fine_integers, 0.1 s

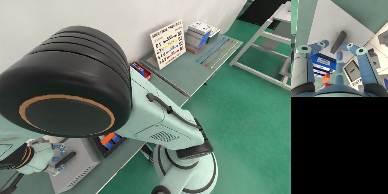R 289 424 147, 0 0 -100, 100 -1 0, 31, tips 0 -39 146, 13 7 147, -14 8 147. Base. Camera 26 162 650, 39 -37 -84, -69 -72 0
28884,42413,14719,-22299,-22073,37,3060,0,-3921,14647,1303,743,14690,-1355,791,14674,0,0,0

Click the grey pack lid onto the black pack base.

28963,42423,14423,-22284,-22064,7,3093,0,-3974,14657,1317,740,14688,-1370,809,14719,14,4,-1
